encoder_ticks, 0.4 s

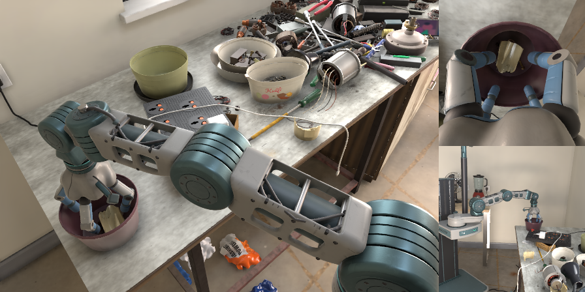R joints -60 -9 67 34 1 73 -28, 344 681 82, 4 10 -99, -12 99 10, 90, tips 0 -55 158, 55 0 157, 0 54 157, -54 0 157. Torso joints 530. Camera -88 326 721, 70 10 -70, 9 -99 -6
1361,1943,2811,2433,2058,2874,1731,90,0,-55,158,55,0,157,0,54,157,-54,0,157,530

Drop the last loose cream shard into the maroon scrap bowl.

1355,1950,2802,2415,2059,2901,1729,91,0,-55,158,55,0,157,0,55,158,-54,0,157,530
